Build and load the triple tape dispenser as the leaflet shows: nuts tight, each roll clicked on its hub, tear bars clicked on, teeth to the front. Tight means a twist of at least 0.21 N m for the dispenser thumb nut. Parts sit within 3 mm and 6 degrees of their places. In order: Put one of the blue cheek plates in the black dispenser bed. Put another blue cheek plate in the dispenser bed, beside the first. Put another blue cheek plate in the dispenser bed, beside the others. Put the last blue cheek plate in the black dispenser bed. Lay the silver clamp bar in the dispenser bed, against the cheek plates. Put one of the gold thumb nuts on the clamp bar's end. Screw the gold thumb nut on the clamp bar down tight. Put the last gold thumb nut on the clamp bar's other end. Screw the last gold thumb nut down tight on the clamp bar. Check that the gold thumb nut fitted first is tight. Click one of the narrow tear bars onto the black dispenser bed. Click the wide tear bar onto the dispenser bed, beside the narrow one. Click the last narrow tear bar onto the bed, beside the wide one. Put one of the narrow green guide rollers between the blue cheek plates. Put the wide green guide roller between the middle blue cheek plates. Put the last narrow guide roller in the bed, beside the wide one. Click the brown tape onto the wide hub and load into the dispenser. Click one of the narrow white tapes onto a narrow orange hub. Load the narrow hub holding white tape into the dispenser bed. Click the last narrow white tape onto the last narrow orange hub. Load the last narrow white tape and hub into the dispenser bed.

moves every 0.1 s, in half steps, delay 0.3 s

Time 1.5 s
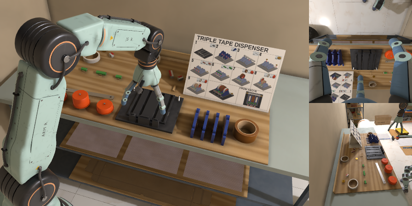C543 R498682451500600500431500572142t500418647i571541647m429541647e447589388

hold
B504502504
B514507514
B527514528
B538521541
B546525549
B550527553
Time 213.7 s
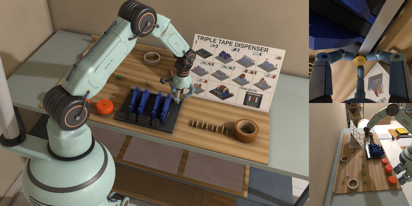C543 R538747524501600500542500591032t500476632i520512632m479512632e489623485

Rt500505500i496497500m504497500
hold
Rt500502500i500499500
Rt500498500i501500499m504498500
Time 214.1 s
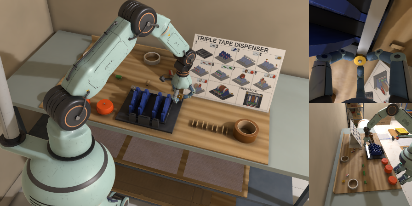C543 R538747524501600499551500586033t500476632i521512632m479512632e489623485

Rm504498500
Rt500499500m504498500
Rm504498500
Rt500503499i497498499m503498498
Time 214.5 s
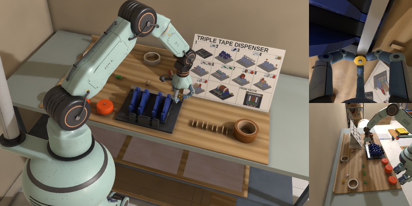C543 R538747523501600499551500586028t500477633i520512633m484509632e489623485

Rt500507497i492495496m507496495
Rm508496494
R500500500500492500500t500506497i493496496m508495494
R500498500500454500500t500507496i492495495m510494493
R497498501500414500500t500508495i490494494m511494492
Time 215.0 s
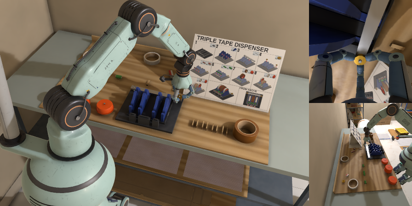C543 R538747523501600499551500586023t500478632i518510631m486508632e489623485

R497498501500396500500t500508495i490494493m512494491
R498498499500392500500t500509495i489493492m514493490
R498498499500390500500t500510494i487491490m516493488
R498498499500398500500t500510494m516492488
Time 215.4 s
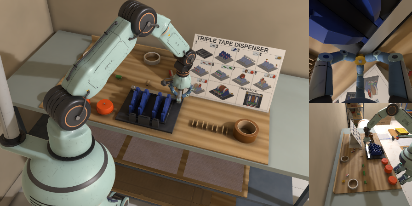C543 R538747524501600500510500600021t500480631i517511631m486507632e489623485

R498498499500438500500t500510494
R501498498500476500500m516493488
hold
Ri487490490
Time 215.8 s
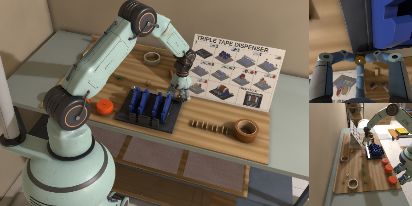C543 R537747523500600500439500579021t500480631i516511631m486507631e489623485

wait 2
Rt500505497i493495495m509496494
Rt500501500i499500500m501500500
Rt500498500i502501500m498501500
Rt500496500i503502500m497502500
hold
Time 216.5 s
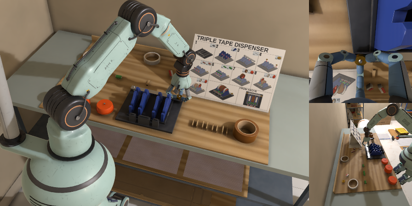C543 R537747523500600500435500576021t500480631i517511631m486507632e489623485

hold
Ri500499500
Rm496502500
R498500499500524500500t500499501i501499501m496503501
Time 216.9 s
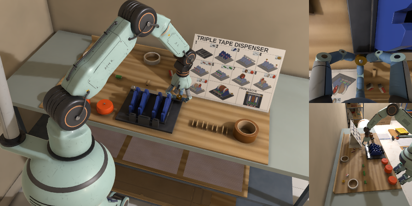C543 R537747523500600500435500576029t500476631i520513631m483509632e489623485

R499498497500568500500
R499498496500598500500
R501500498500608500500i501500501
R502500501500608500500
R502500501500610500500
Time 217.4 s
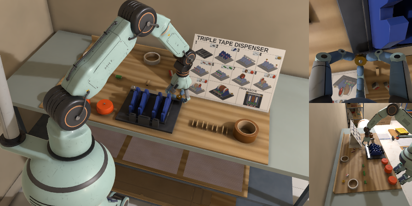C543 R537747523500600500455500589032t500476632i520512632m480511632e489623485

R500500500500586500500
R500502500500540500500
hold
hold
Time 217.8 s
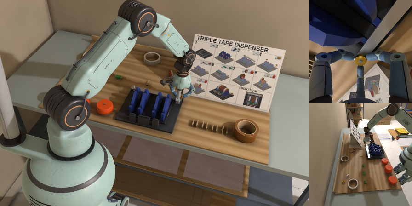C543 R538747523501600500535500594033t500475632i521512632m479512633e489622485

Rt500505500i496497500m504497500
hold
Rt500505500i496497500m504497500
Rt500504500i500501500m505498500
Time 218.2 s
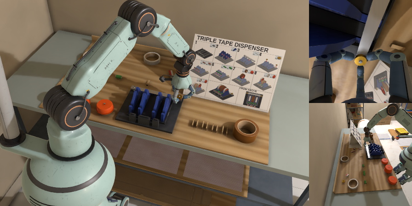C543 R538747523500600500551500586033t500475632i521512633m479512633e489623485

R501500498500492500500t500498500m505498500
R500500500500454500500t500499499i498499499m501500499
R499500502500414500500t500504497i491494495m506496495
R500500500500394500500t500510494i486490490m512493490
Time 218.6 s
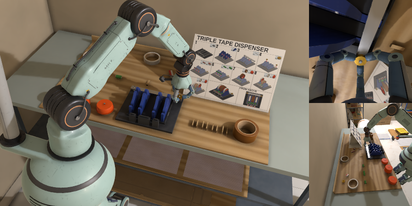C543 R538747523500600500550500586024t500480633i519511633m484509633e489623485

R498500499500392500500t500514492i482488487m517491487
R499498497500390500500t500512493
R499498497500398500500m517493488
R499498497500436500500t500510494i485488488
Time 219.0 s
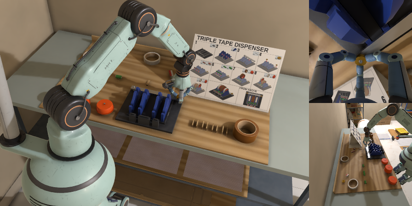C543 R537747523500600500489500599021t500481631i516511632m485507632e489623485

Rm518494488
hold
hold
R500500500500500500500
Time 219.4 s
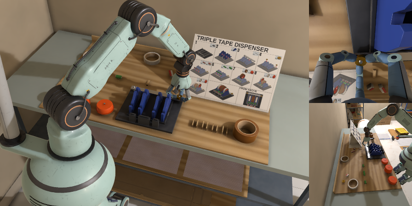C543 R537747523500600500435500576020t500482631i515512632m484506631e489623485

hold
hold
Ri486487488m518495488
R500500500
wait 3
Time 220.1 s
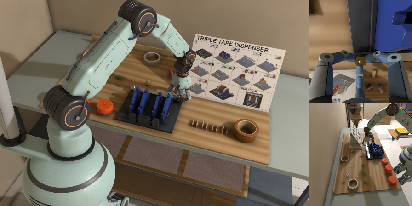C543 R537747523500600500435500576020t500482631i515512632m485506631e489623485

Rt500507496i489491493m512496493
Rt500502499i496497498m504499498
Rt500499500i501500500m499501500
Rt500497500i503501500m497502500
Rt500495501i504502500m495503500
Rt500493501i506502500m493505500
Rt500495500i506502500
Rt500498500i506501500m497503500
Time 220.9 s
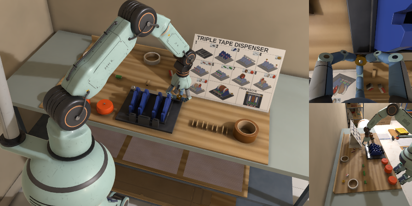C543 R537747523500600500435500576024t500480632i517512632m483508632e489623485

Ri505500501m500502501
hold
hold
hold
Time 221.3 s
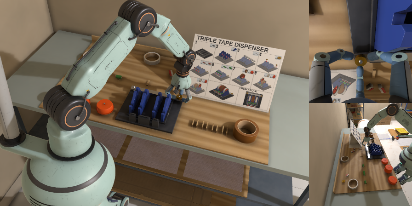C543 R537747523500600500435500576038t500474632i524514632m477512632e489623485

R500480500
R499460504i501500501
R492446512500504500500i498499501
R481444523500510500500i497499500
R466452537500518500500
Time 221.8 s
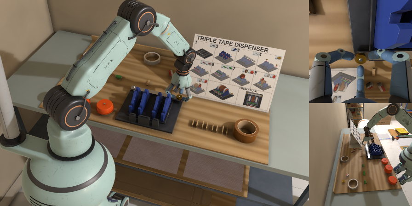C543 R537744523500600500435500576038t500474632i526514633m478513633e489622485

R451466549500524500500t500496501i502502500m496502500
R447478556500528500500i502502500
R448488558499526502500t500496500
R447494562499524502500
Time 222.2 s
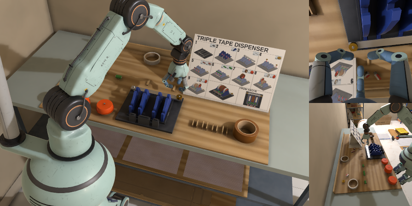C543 R532733529501600500443500582037t500474632i523513633m478513633e483616484

R447500562500522500500
R444500563500522500500
R446500564500522500500
R448498565502522501500
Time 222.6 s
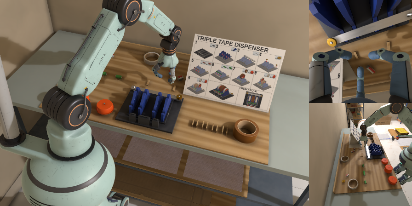C543 R520731543501600500460500592044t500470633i525515633m474515633e477615489

R446500564502522501500
R446500564502520501500
R445502561500520500500
R447502562500522500500
